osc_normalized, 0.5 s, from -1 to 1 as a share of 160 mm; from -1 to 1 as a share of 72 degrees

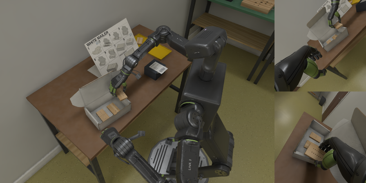R 480 8 972, -1 0 -100, 59 81 -1, 44, tips 14 17 124, 21 77 125, 4 77 125, -13 77 121, -28 74 109. L 355 350 1040, 14 -10 -98, -81 57 -17, 46, tips 15 -16 124, 21 -77 125, 4 -77 125, -13 -78 121, -27 -79 109. Base. Camera 66 769 1984, 24 -61 -76, -93 -36 0

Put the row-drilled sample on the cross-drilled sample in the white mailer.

[0.346, 0.627, -0.058, -0.006, -0.001, 0.086, 0.39, 0.011, -0.001, 0.000, 0.000, 0.000, 0.000, 0.000, 0.000, 0.000, 0.000, 0.000, 0.000, 0.000, 0.000, 0.000, 0.000, 0.000, 0.000, 0.000, 0.000, 0.000, 0.05, 0.000, 0.000, 0.000, 0.000, 0.000, 0.000, 0.000, 0.000, 0.000, 0.000, 0.000, 0.000, 0.000, 0.000, 0.000, 0.000, 0.000, 0.000]
